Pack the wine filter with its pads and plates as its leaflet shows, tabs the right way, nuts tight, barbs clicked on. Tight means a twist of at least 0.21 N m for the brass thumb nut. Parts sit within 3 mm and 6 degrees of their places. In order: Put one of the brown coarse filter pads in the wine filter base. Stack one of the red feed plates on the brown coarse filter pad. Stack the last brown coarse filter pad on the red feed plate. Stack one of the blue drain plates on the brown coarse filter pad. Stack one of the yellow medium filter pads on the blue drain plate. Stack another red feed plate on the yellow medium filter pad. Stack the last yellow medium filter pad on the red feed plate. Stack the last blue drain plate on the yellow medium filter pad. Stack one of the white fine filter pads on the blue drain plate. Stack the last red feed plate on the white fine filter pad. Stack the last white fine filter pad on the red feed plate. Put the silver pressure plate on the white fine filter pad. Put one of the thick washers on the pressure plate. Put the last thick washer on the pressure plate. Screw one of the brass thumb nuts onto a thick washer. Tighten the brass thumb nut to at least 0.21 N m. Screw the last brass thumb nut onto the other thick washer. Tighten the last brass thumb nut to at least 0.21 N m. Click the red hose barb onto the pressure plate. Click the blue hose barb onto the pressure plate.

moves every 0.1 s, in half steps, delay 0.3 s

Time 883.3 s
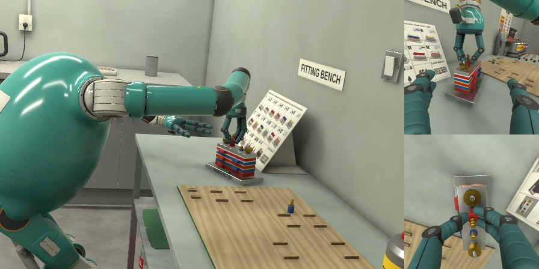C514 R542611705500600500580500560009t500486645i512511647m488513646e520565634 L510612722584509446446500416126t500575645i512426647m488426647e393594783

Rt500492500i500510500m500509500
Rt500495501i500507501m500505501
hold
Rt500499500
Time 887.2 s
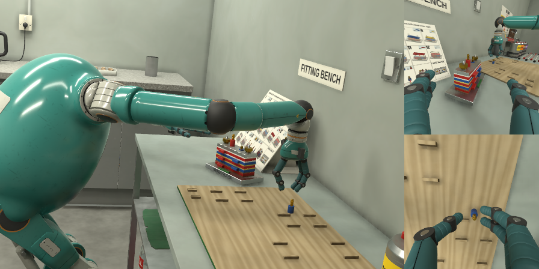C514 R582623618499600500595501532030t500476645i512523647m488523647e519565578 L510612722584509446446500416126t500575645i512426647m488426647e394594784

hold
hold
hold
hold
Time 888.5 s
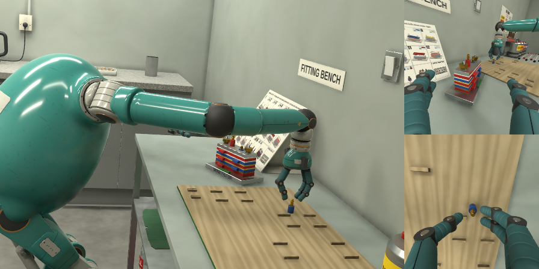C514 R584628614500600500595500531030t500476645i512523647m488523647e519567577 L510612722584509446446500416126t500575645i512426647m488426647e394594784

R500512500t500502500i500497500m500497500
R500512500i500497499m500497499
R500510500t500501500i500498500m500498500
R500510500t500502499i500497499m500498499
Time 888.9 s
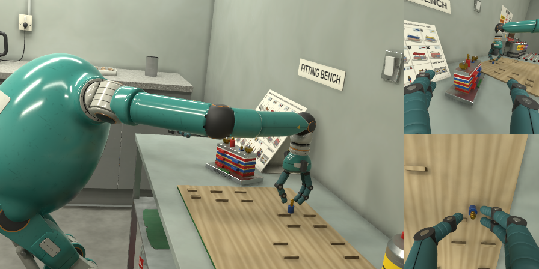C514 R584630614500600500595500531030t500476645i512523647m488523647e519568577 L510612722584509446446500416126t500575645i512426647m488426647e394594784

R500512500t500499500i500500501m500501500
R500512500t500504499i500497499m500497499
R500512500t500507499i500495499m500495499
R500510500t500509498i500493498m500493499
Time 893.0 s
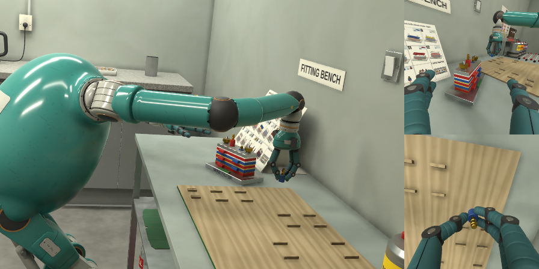C514 R576617631501600499592500539009t500487645i512512646m488513646e520564582 L510612722584509446446500416126t500575645i512426647m488426647e394594784

R474472561502490501500
R474472563500492500500
R474476561500492500500
R476474562500490500500
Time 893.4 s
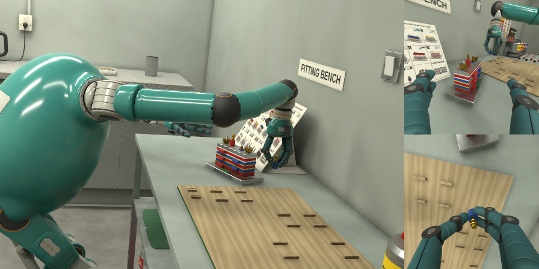C514 R572610643500600500589500545009t500487645i512512646m488513646e522562587 L510612722584509446446500416126t500575645i512426647m488426647e393594784

R474474561500490500500
R474476563500492500500
R472478562500492500500
R471482564500492500500
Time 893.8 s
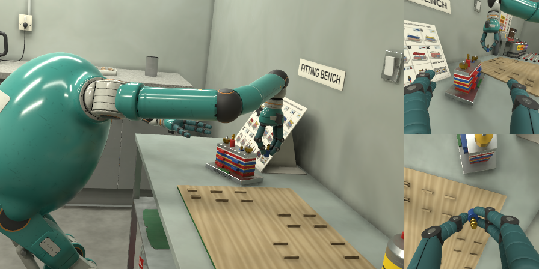C514 R567605655500600500587500550009t500487645i512512646m488513646e523561596 L510612722584509446446500416126t500575645i512426647m488426647e393594783

R470488566500494500500e500490549
R471494568500496500500
R472496566500496500500
R472500560500496500500
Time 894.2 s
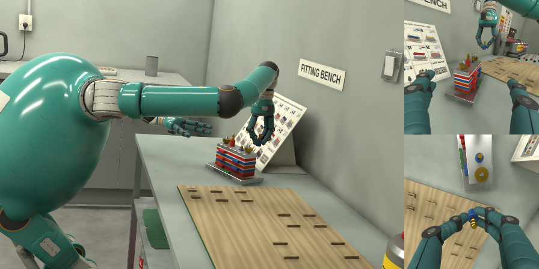C514 R561600668500600500583500555008t500487645i512512646m488513646e524560606 L510612722584509446446500416126t500575645i512426647m488426647e394594783

R476498555502496501500
R480498546502496501500
R482500540
R485502533
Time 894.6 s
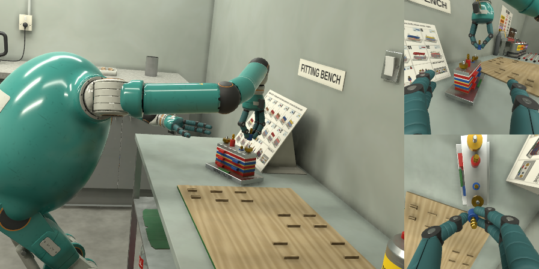C514 R554599682500600499582500558008t500487645i512512646m488513646e524559617 L510612722584509446446500416126t500575645i512426647m488426647e393594783

R490506526
R494506517
R496504511
hold
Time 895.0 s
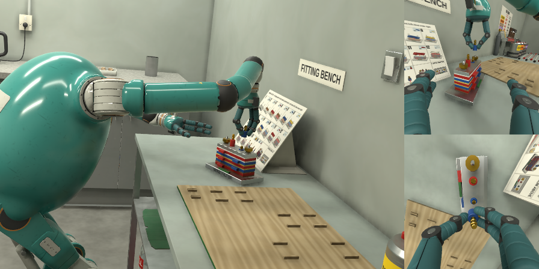C514 R550600692500600500580500559008t500487645i512512646m488513646e523559625 L510612722584509446446500416126t500575645i512426647m488426647e393594783

hold
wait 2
Ri500495498m500492496
hold
hold
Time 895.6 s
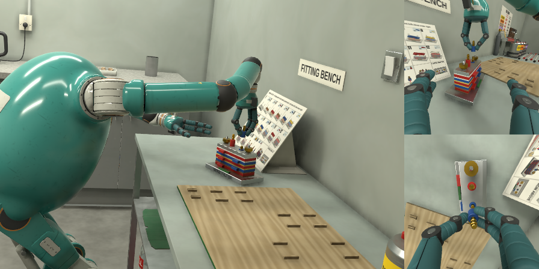C514 R550600694500600500581500559008t500487645i512512646m488513646e522559627 L510612722584509446446500416126t500575645i512426647m488426647e393594783

R500504500499500497500
R500506500
R500510500499500497500
R498514499500500496500
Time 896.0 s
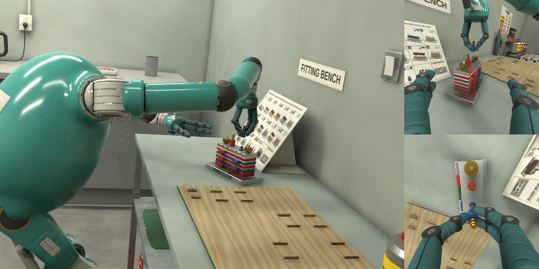C514 R550600694500600500580500559008t500487645i512512646m488512646e522559627 L510612722584509446446500416126t500575645i512426647m488426647e393594783

R498516499498500495500
R500518500498500495500
R499518502
R500518500e501502496
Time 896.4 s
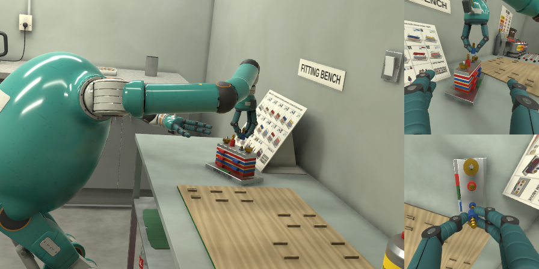C514 R549603694503600499580498559008t500487645i512512646m488512646e522560626 L510612722584509446446500416126t500575645i512426647m488426647e393594783

R500514500
R503510499
R502508501
R502506501
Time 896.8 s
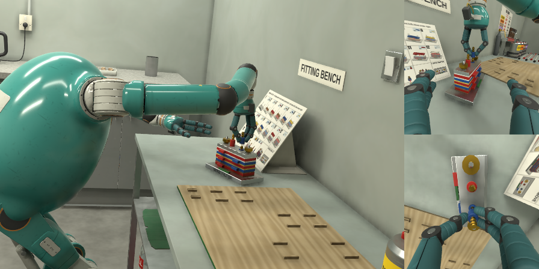C514 R549607694505600498580497559008t500487645i512512646m488512646e522562626 L510612722584509446446500416126t500575645i512426647m488426647e393594783

hold
hold
hold
hold
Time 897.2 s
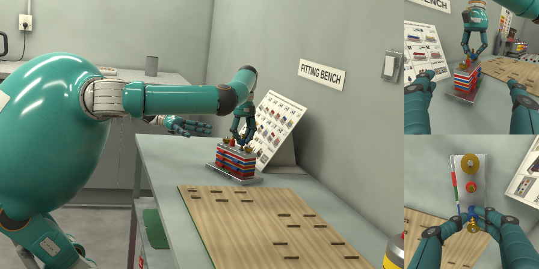C514 R550608694505600498580497559008t500487645i512512646m488512646e523562626 L510612722584509446446500416126t500575645i512426647m488426647e393594783

hold
R498500499t500514494i500490497m500488496
R497502501t500521489i500484493m500482492
Rt500521489
Rt500521489i500484493m500481492
R500502500
R500504500
R500504500
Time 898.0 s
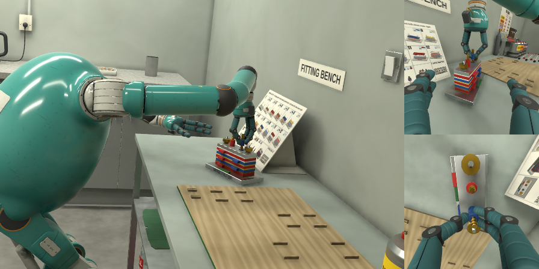C514 R549608694505600498580497559006t500488644i512511646m488512646e523562626 L510612722584509446446500416126t500575645i512426647m488426647e393594783

R500504500
hold
R500504500
hold
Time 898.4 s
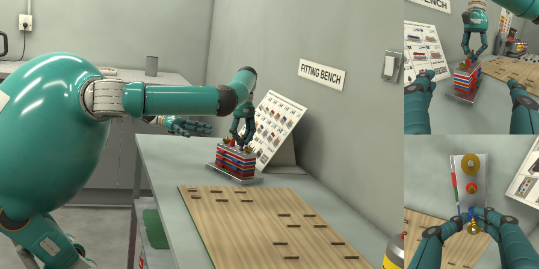C514 R549609694505600498580497559006t500488644i512511646m488512646e523563626 L510612722584509446446500416126t500575645i512426647m488426647e393594783

R499504502
hold
R500506500
R500500500
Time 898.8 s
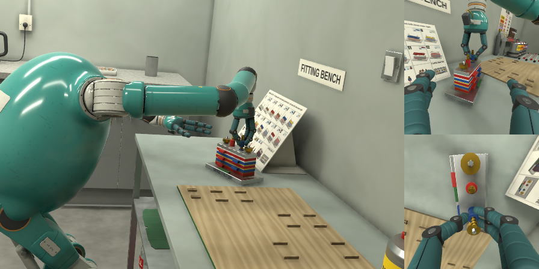C514 R549609694505600498580497559006t500488644i512511646m488512646e523563625 L510612722584509446446500416126t500575645i512426647m488426647e393594783

hold
hold
hold
hold
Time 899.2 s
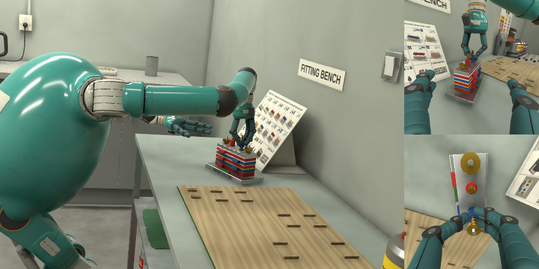C514 R550610694505600498580497559006t500488644i512511646m488512646e523563626 L510612722584509446446500416126t500575645i512426647m488426647e393594783

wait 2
R497502501
hold
R499504502
hold
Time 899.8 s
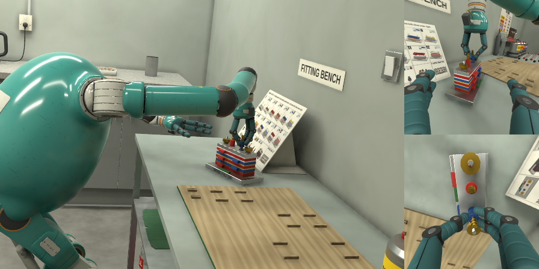C514 R550610694505600498580497559006t500488644i512511646m488512646e523563626 L510612722584509446446500416126t500575645i512426647m488426647e393594783

R499506502
hold
R499506502
hold
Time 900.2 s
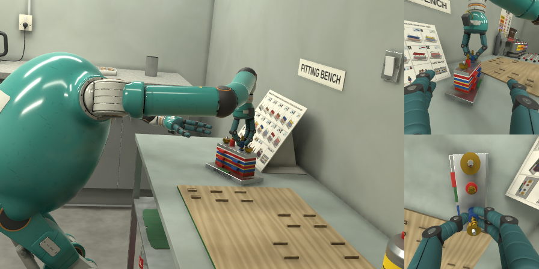C514 R549610694505600498580497559006t500488644i512511646m488512646e523563626 L510612722584509446446500416126t500575645i512426647m488426647e393594783

R499506502
hold
R499506502
hold
